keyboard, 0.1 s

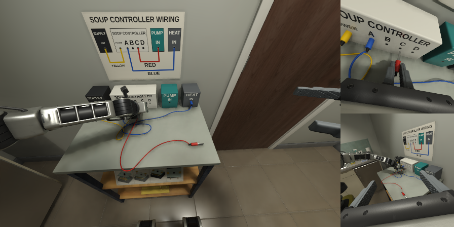R 299 160 183, -89 14 43, 43 -3 90, 110. L -156 410 448, 5 69 72, 99 -13 5, 13. Base. Camera 1305, 0 70 71, 100 0 0

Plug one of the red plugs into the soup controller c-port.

L> x13
